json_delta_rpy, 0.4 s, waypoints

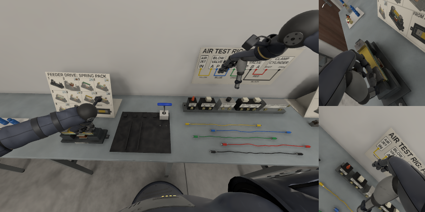R 468 -381 357, 0 0 -100, 100 0 0, 96, tips 15 -12 123, 21 106 124, 4 106 125, -13 107 122, -28 104 102. L 489 322 86, 0 0 -100, -30 -95 0, 5, tips 18 -32 105, 18 -60 107, 6 -43 71, -10 -41 63, -21 -39 57. Base. Camera 128 -14 621, 65 -12 -75, -18 -98 0

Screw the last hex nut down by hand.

{"right": {"position": {"x": -0.3, "y": 0.3, "z": 0.3}, "rotation": {"roll": -0.1, "pitch": 0.0, "yaw": 0.0}, "thumb": {"thumb_x": 0.0, "thumb_y": 0.1, "thumb_z": 0.0}}, "left": {"position": {"x": 1.9, "y": 0.2, "z": 0.1}, "rotation": {"roll": 0.0, "pitch": -0.4, "yaw": -47.1}, "grip": 0.00, "thumb": {"thumb_x": -0.7, "thumb_y": -4.1, "thumb_z": -1.6}, "index": {"index_x": 1.0, "index_y": 7.1, "index_z": -3.0}, "middle": {"middle_x": 0.0, "middle_y": -0.1, "middle_z": -5.0}, "ring": {"ring_x": -0.9, "ring_y": 0.0, "ring_z": -4.9}, "little": {"little_x": 0.1, "little_y": -0.8, "little_z": -3.9}}}
